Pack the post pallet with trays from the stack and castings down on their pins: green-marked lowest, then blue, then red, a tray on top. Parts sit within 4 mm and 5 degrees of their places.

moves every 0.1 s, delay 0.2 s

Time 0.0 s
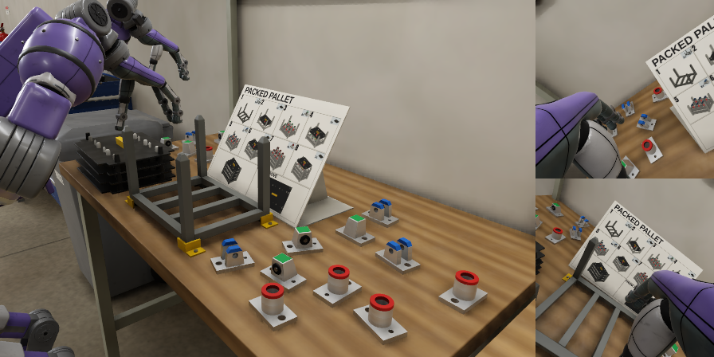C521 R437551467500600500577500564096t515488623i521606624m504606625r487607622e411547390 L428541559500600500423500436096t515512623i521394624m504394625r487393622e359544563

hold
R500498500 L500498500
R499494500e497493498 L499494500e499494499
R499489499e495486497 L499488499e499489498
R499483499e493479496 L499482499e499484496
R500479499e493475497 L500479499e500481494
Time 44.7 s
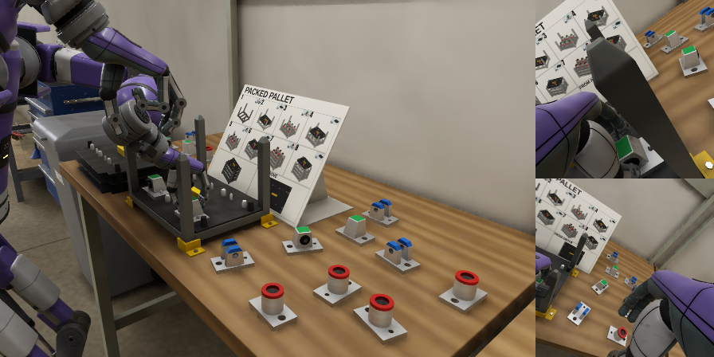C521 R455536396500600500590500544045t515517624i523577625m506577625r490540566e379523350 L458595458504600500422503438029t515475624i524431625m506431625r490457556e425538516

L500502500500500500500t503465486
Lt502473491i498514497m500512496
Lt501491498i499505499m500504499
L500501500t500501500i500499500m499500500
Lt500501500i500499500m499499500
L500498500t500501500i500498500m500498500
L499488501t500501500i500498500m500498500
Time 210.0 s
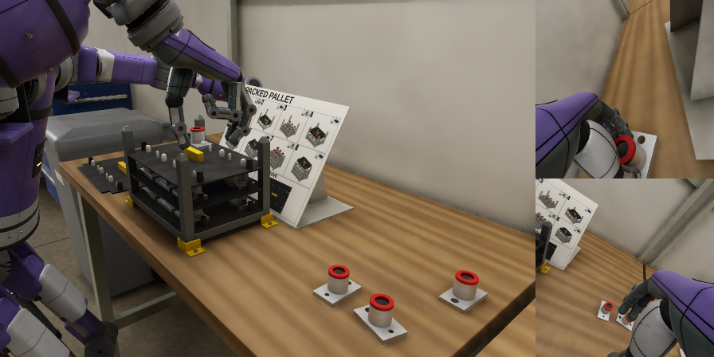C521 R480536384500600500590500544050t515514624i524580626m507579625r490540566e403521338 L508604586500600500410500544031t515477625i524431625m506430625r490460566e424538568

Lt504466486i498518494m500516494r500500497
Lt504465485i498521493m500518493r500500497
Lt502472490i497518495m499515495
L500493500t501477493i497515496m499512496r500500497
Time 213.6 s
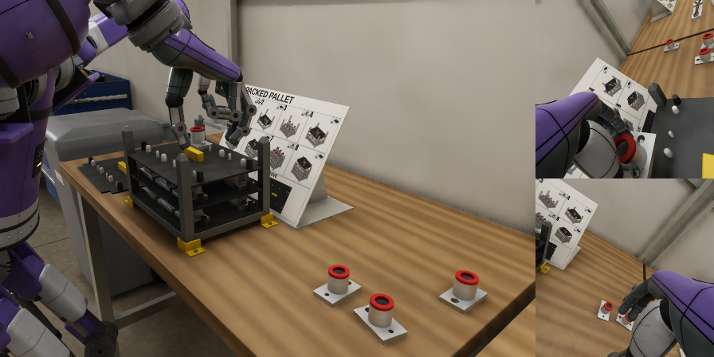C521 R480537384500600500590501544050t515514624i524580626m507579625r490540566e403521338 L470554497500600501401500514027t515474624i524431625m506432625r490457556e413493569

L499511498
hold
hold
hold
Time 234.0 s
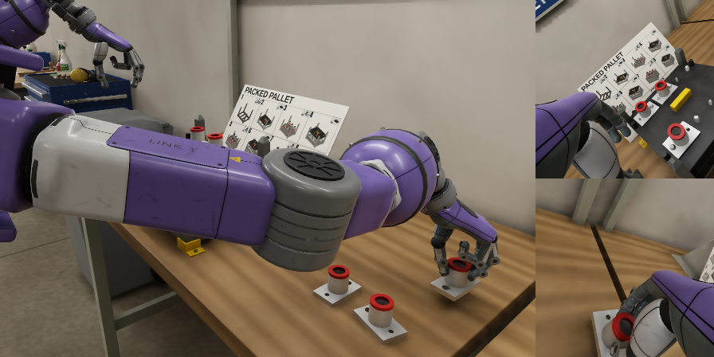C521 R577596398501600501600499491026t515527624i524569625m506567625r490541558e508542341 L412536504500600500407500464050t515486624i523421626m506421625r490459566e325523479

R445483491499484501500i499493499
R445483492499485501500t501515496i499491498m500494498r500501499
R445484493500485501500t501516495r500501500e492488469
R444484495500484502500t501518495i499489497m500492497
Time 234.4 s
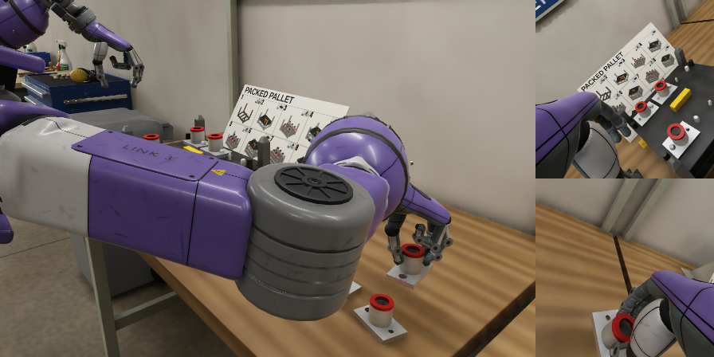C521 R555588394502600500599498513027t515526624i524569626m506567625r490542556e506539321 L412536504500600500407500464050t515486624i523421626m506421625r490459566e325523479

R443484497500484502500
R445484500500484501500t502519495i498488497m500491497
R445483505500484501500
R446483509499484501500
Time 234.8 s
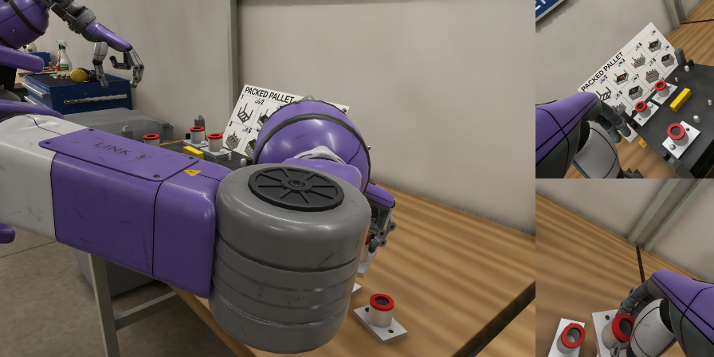C521 R532581393501600501594499534026t514526624i525568625m506567625r490543556e502535309 L411536504500600500407500464050t515486624i523421626m506421625r490459566e325523479

R447482515499484501500t502518495i498489497
R451482522500484501500t502517496i498490498m500493498e509496520
R455481531500484501500t502516496e513496532
R460481538500484501500e515497543
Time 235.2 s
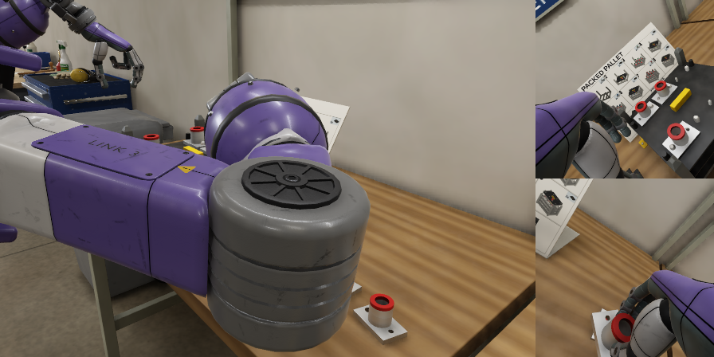C521 R510574397501600500584499554026t514526624i524568625m506566625r490543556e502533308 L411536504500600500407500464050t515486624i523421626m506421625r490459566e325523479

R468481544500484501500t502514497i499491498m500494498e513498551
R474483547499485500500t501512497i499492498m500495498e512497551
R479483550500485500500t501511497i499493498m500496498e507495552
R482485552500484500500t501510498i499494498m500496499e503495551
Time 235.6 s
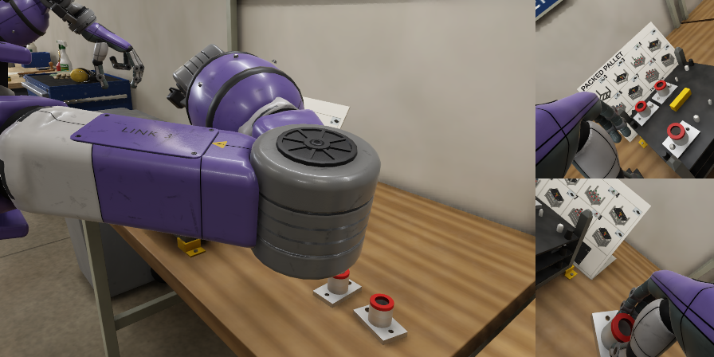C521 R495566413500600500570500572027t515526624i524568626m506566625r490543556e508532324 L411536504500600500407500464050t515486624i523421626m506421625r490459566e325523479

R486486554501484500500t501509498m500497499e500495549
R488486555501485500500t501513497i499493498m500496498e497494547
R491488555500485500500t501515497i499491498m500494498e494495546
R493487556501484500500t501516496e491494545
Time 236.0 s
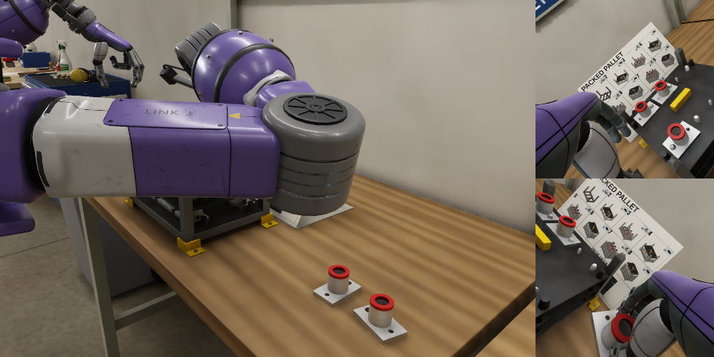C521 R488561435500600500552500585027t515525624i524568625m506566625r490543556e509530345 L412536504500600500407500464050t515486624i523421626m506421625r490459566e325523479

R494492556501484501500t501517496i498490498m500493498e489496543
R494492557501485500500t501515496e485495544
R495497555501485500500t501514497i498491498m500494498e483497542
R495504549501486500500t501512497i499493498m500495498
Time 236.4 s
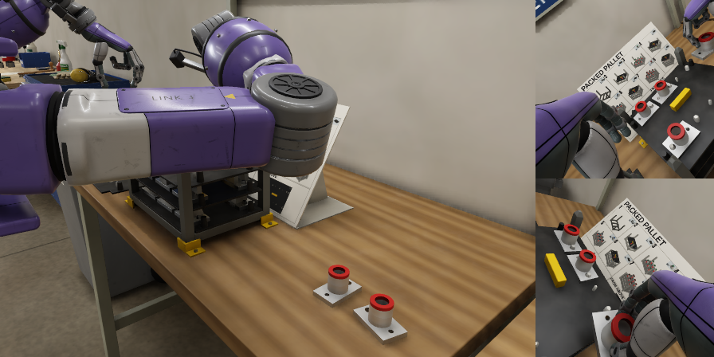C521 R485556458499600499531501595026t515526624i524568626m506566625r490543556e506528365 L412536504500600500407500464050t515486624i523421626m506421625r490459566e325523479

R497513535501489500500t501511497m500496498
R499516520502492499500t501509498i499494499m500497499
R501514507
R501506501501499500500t501512497i499492498m500495498
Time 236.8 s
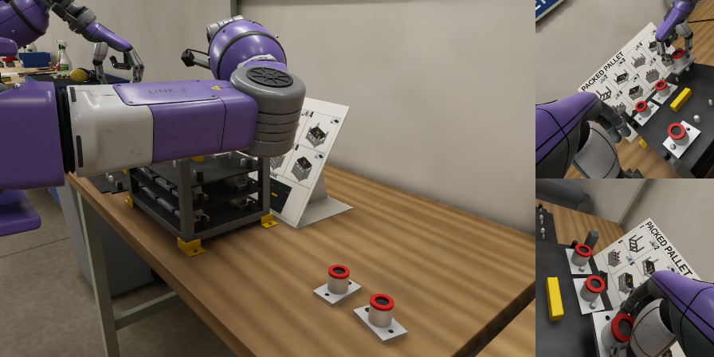C521 R483559476499600499514501599027t515525624i524568626m506566625r490543556e498527381 L411536504500600500407500464050t515486624i523421626m506421625r490459566e325523479

Rt501513497
Rt501512497
R501500500i499493498
R502504500501496502500
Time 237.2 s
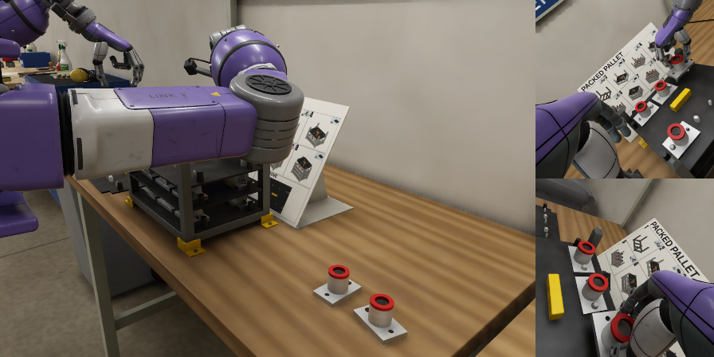C521 R483562477500600500511500599027t515525624i524568626m506566624r490543556e498530381 L412536504500600500407500464050t515486624i523421626m506421625r490459566e325523479

R503508500501492504500t501514497i499492498
R502511500501493504500m500495498
R501511500t501515496i499491498m500494498
R500512499
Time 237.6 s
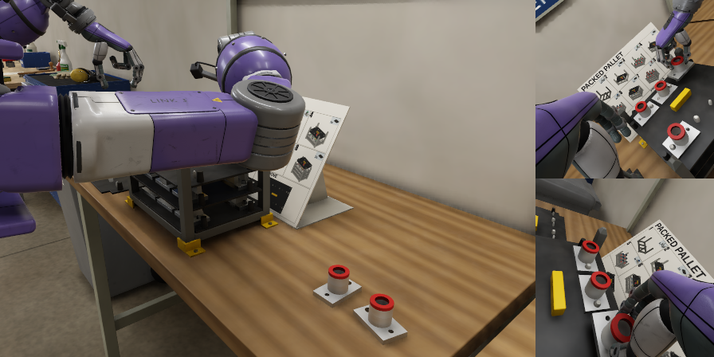C521 R484564477496600501505499600027t515525624i524568626m506566624r490543556e498532381 L412536504500600500407500464050t515486624i523421626m506421625r490459566e325523479

R500511500t501514497i498492498m500495498
R500506500
hold
R500500500t501512497i499492498
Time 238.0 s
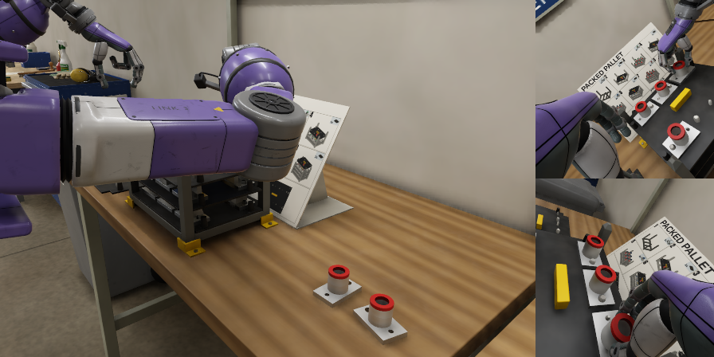C521 R484568477495600501503499600026t515526624i524568626m506566624r490543556e498535380 L411536504500600500407500464050t515486624i523421626m506421625r490459566e325523479

hold
R500501500t501509498i499494499m500496499
R500500500t500503500i499498500m500499500
Rt500499500i500501500m500501500
R500499500t500499500i500501500m500501500
R500497500t500498500i500502500m500502500
R500488499t500498500i500502500m500503500
R501478496500501500500t500495500i500505500m500506500r500499502
R506470484500506499500t500490500i500510499m500511500r500499505e508481488
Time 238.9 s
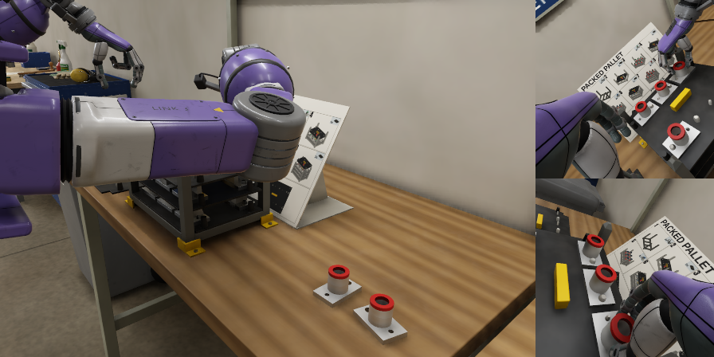C521 R484568477495600501503499600030t514524625i524570626m506568625r490543556e498535380 L412536504500600500407500464050t515486624i523421626m506421625r490459566e325523479

R511469471499511499500t501490500i500509500m500511501r500499505
R516480458500514499500i500506500r500499506
R518498450499515500500r500499505
R520510448499515500500m500501500r500499504
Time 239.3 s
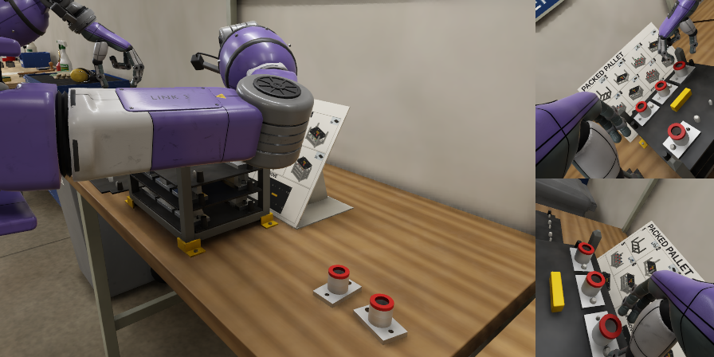C521 R486557471497600502511499599048t514515625i524579626m506578625r490542560e501529375 L411536504501600500407501464050t515486624i523421626m506421625r490459566e325523479

R520516449499515500500
R521519450499515500500e509507450
R522520451499515500500r500500501
R524521452499515500500
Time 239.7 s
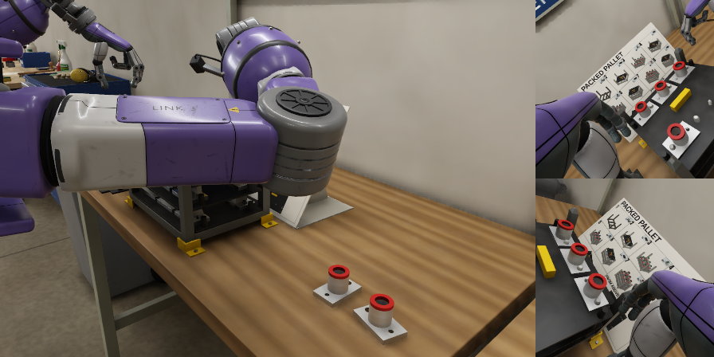C521 R494559450498600502532499595054t515512625i524581626m506581626r490541565e508531356 L412536504500600500407500464050t515486624i523421626m506421625r490459566e325523479

R525521453499515500500
R528521455499515500500
R530521455499515500500
R531521457499515499500e492501459
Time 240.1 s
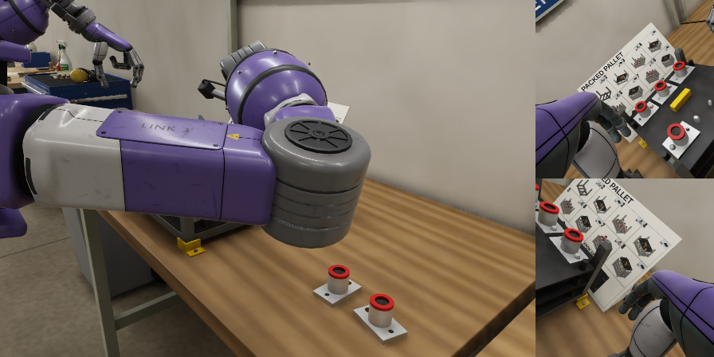C521 R503568430498600502552499585054t515512625i524581626m506581626r490541566e509535336 L411536504501600500407500464050t515486624i523421626m506421625r490459566e325523479

R532521459499515499500
R534522460498515500500
R536522460499515500500
R536521461499515500500
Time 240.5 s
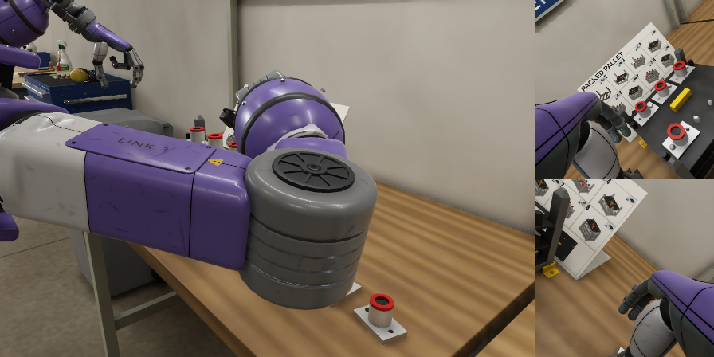C521 R516576412499600502569499572054t515512625i524581626m506581626r490541566e506536318 L411536504500600500407500464050t515486624i523421626m506421625r490459566e325523479

R536521462499515500500
R536520464499514499500
R534519467499513499500
R528515472499511499500
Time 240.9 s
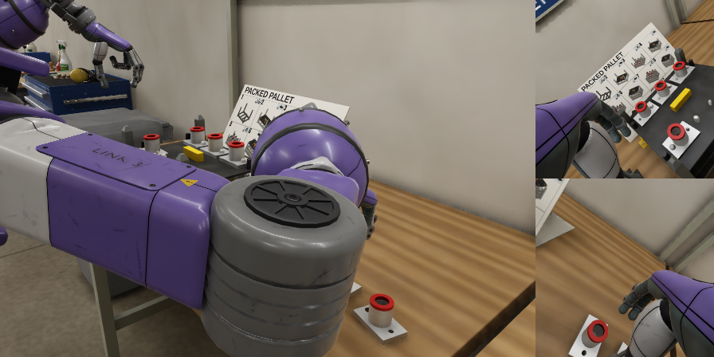C521 R531585396499600501583501556054t515512625i524581626m506581626r490541566e501537306 L411536504501600500407500464050t515486624i523421626m506421625r490459566e325523479

R521512479500509500500e497497494
R511506489500505500500
R504502497
hold
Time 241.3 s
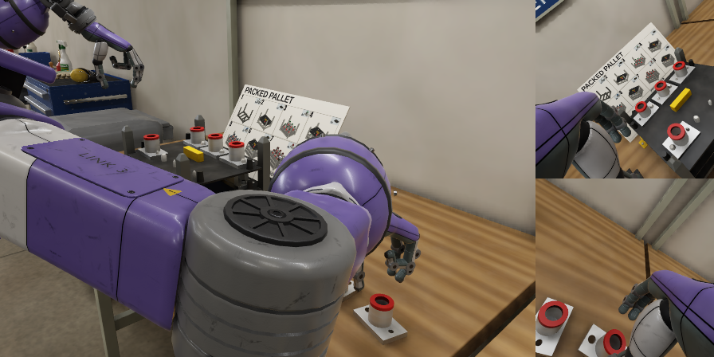C521 R543592384500600500591500541054t515512625i524581626m506581626r490541566e498536302 L412536504500600500407500464050t515486624i523421626m506421625r490459566e325523479

hold
hold
R500511500
R500522500500499499500
R500527500
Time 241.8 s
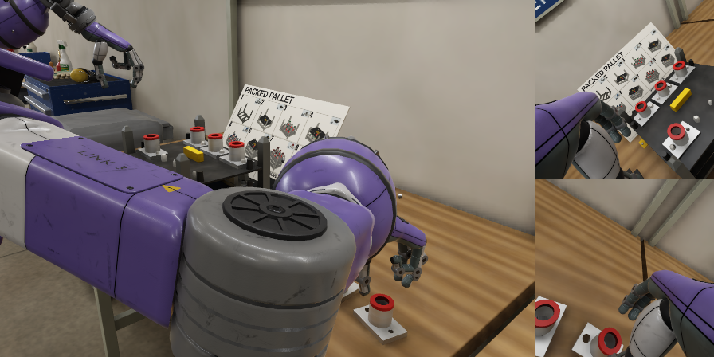C521 R544592383500600500592500540054t515512625i524581626m506581626r490541566e498536301 L411536504500600500407500464050t515486624i523421626m506421625r490459566e325523479

R500523500
R500517500
R500511499
R500505500
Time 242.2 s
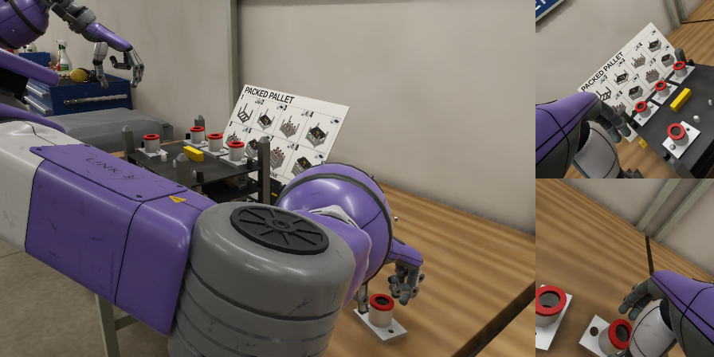C521 R544602383500600500591500541054t515512625i524581626m506581626r490541566e498539302 L412536504500600500407500464050t515486624i523421626m506421625r490459566e325523479

hold
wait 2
Rt500506500i500494500m500494500
Rt500511500i500489500m500488500
Rt500512500i500487500m500487500
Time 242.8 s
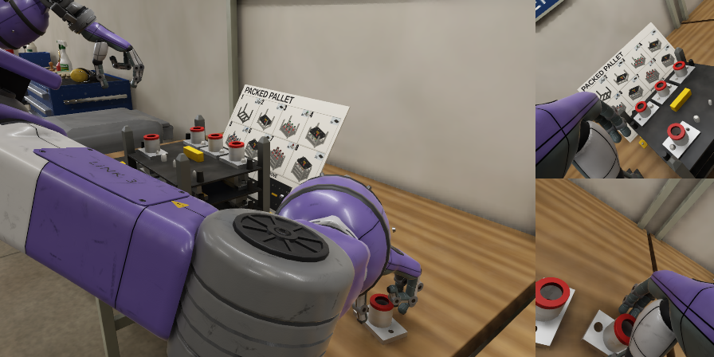C521 R544605383501600500591500541054t515512625i524581626m506581626r490541566e498540303 L411536504500600500407500464050t515486624i523421626m506421625r490459566e325523479

Rt500511500i500493500m500494500
Rt500504500i500495500m500495500
Rt500505498i499495498m500496498
Rt502519494i498487496m500489496r500500497
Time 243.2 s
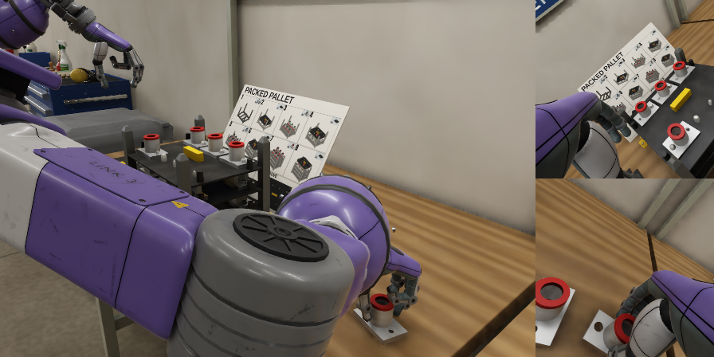C521 R544605383501600500591500541031t515523625i524569626m506569626r490541566e498540303 L411536504500600500407500464050t515486624i523421626m506421625r490459566e325523479

Rt503531488i498483494m500485493
Rt503530490i498485496m500487495r500500497
Rt503531489i498483495m499485494r500500497
R499493500t503530490r500500497
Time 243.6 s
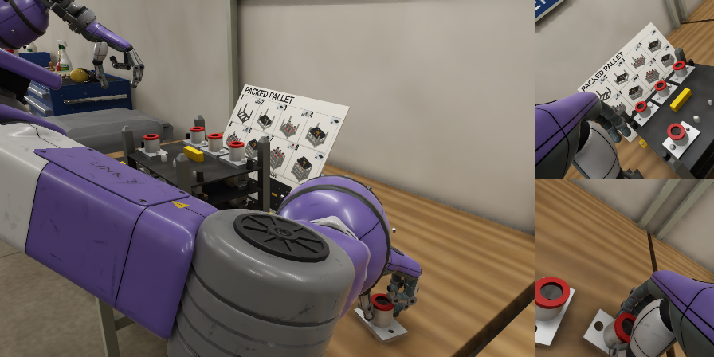C521 R544605383500600500591500541027t515525624i524567625m506567625r490541564e498540303 L412536504500600500407500464050t515486624i523421626m506421625r490459566e325523479

R499481501t502527491i498485495m499487495
R499465503t502522494i498488497m500490497r500500497
R498452506500498500500t501514497i498492498m501494499
R494447514500497500500t501513497m500495498r500501497
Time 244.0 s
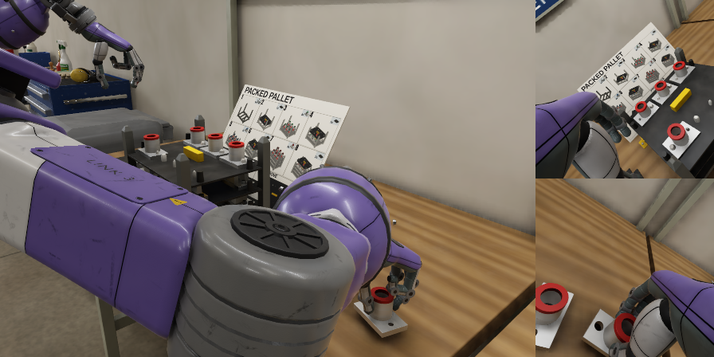C521 R544600383501600500591500541027t515525624i524567625m505566625r490541560e498539302 L412536504500600500407500464050t515486624i523421626m506421625r490459566e325523479

R490450523500497500500t501513497i499492498e510487515
R486456534500497500500t501511497i499493498m500495498r500501498e514491525
R483465542500497500500t501512497r500501499
R479474548500497501500t501515496i499491498m500494498
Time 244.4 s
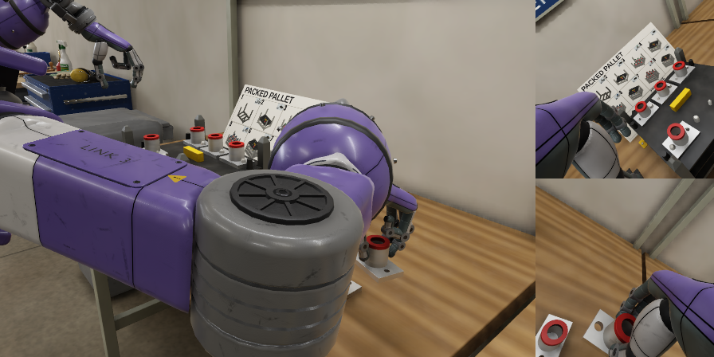C521 R541579390501600500590499544028t515524624i524567625m506567625r490542557e500534304 L411536504500600500407500464050t515486624i523421626m506421625r490459566e325523479

R477481550500497500500t501520495i499489497m500492497r500501499
R474486551500497500500t502523494i498488497m500490497
R472489551500497500500e509498550
R469490550500496500500i498487497e506496550
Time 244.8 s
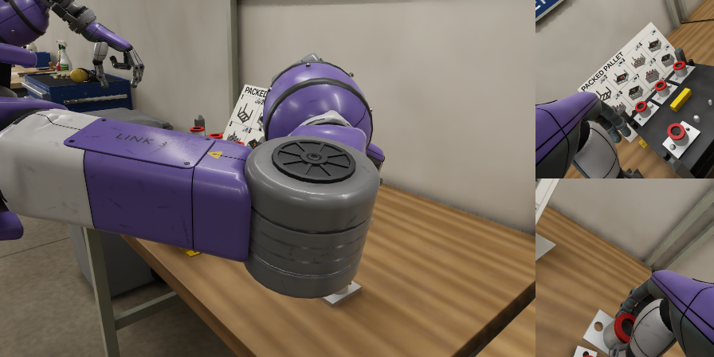C521 R532569410500600500588500548027t515524624i524567625m506567625r490543556e506534320 L412536504500600500407500464050t515486624i523421626m506421625r490459566e325523479

R466492547500496500500t502520495i498488497e503497549
R461493544500497500500t501517496i499489497m500491497e500498547
R458493540501497500500t501514497i499491498m500493498e497497544
R454493535501497500500t501512497i499492498m500495498
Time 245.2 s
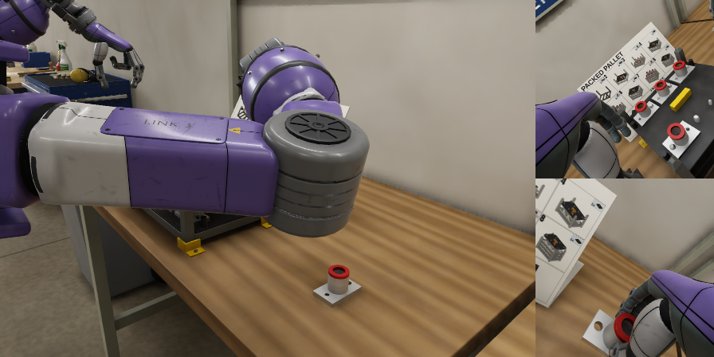C521 R519566430500600500585500552027t515524624i524567626m506566625r490543556e509533341 L412537504500600500407500464050t515486624i523421626m506421625r490459566e325523479

R452494531500497500500t501510498i499494498m500496498
R449493527500497500500t501508498
R447494524500497500500t501508499i499495499m500497499
R446495520500497500500t501511498i499494499m500496499e486493538
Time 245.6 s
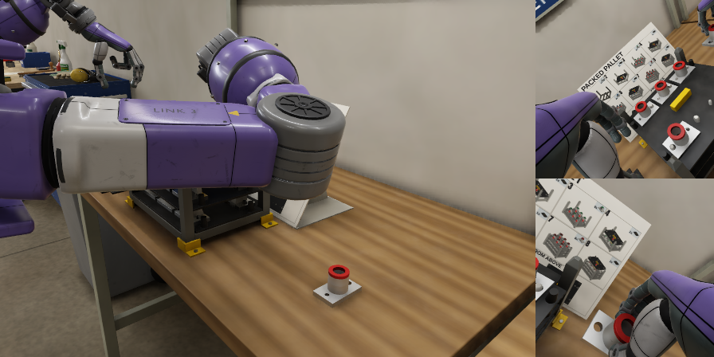C521 R500563444500600500583500556028t515524624i524567626m507567625r490543556e507532359 L412536504500600500407500464050t515486624i523421626m506421625r490459566e325523479

R445495518500497500500t502516496i498492498m499494498e485480536
R444495517500496500500e483468535
R447496515t501513497e481464532
R455500512500497501500t501512497e481466526
